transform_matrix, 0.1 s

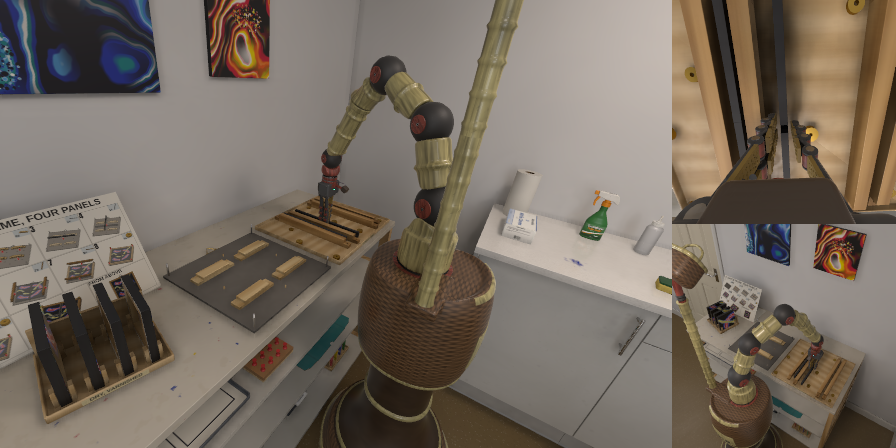R 524 -239 897, 0 0 -100, -2 -100 0, 22. Base. Camera -107 872 1515, 41 -79 -45, -86 -50 10
matrix: 1.000 -0.017 -0.003 0.524 -0.017 -1.000 -0.004 -0.239 -0.003 0.004 -1.000 0.897; gripper: 0.022
base: 0.000 0.000 0.000

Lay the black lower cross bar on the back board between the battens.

matrix: 1.000 -0.017 -0.002 0.524 -0.017 -1.000 -0.004 -0.239 -0.002 0.004 -1.000 0.898; gripper: 0.001
